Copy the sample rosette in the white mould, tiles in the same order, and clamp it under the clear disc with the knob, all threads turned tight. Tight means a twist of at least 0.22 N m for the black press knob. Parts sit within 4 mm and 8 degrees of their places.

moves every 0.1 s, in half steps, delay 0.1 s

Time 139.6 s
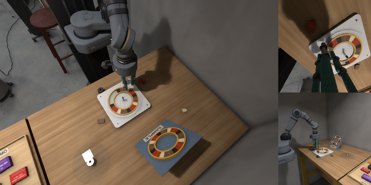C563 R491660344500600499562500421037e477550390

R577502538500548500500
R560508531500540500500
R543514522501532498500
R521518511501520498500
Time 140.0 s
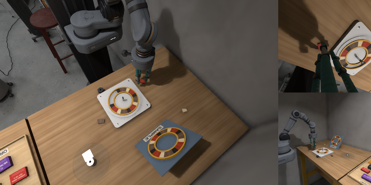C563 R506661352499600499532500405037e484552394

R505518503501510498500
R500512500501504498500
hold
hold
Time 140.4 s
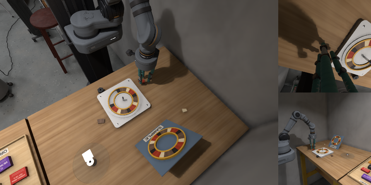C563 R508664353500600500524500403037e485553393

hold
R500508500
R500516500
R501518503
